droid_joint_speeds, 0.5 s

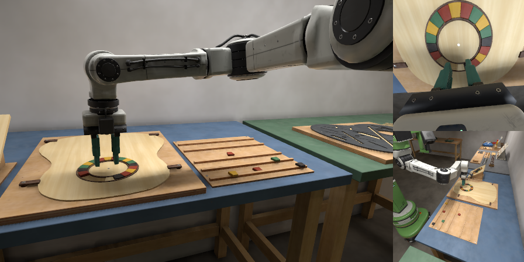R joints 17 84 -97 108 82 -85 -88, 786 263 51, 0 1 -100, 0 -100 -1, 34. Torso joints 426. Base. Camera 167 315 295, 87 -42 -27, -43 -90 4

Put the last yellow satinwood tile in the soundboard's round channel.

[0.69, -0.03, -0.03, 0.63, -0.08, -0.09, 1.16, 0.64, -0.002, 0.000, 0.000, 0.000]
